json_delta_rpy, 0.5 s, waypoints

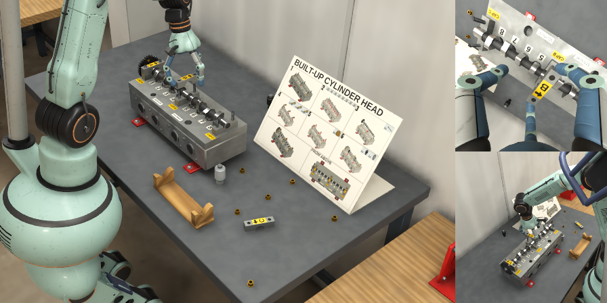R 396 64 1041, 0 -27 -96, 0 96 -27, 88, tips 0 -50 147, 46 25 147, -46 25 147. Base. Camera -476 -1208 1988, 49 61 -62, 79 -62 1

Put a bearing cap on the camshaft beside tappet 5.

{"arm": {"position": {"x": -0.3, "y": 1.6, "z": -4.2}, "rotation": {"roll": 0.4, "pitch": -0.3, "yaw": 0.0}, "grip": 0.51, "thumb": {"thumb_x": 0.0, "thumb_y": -0.2, "thumb_z": 0.0}, "index": {"index_x": -25.0, "index_y": -4.0, "index_z": -4.0}, "middle": {"middle_x": 25.1, "middle_y": -2.9, "middle_z": -3.0}}}
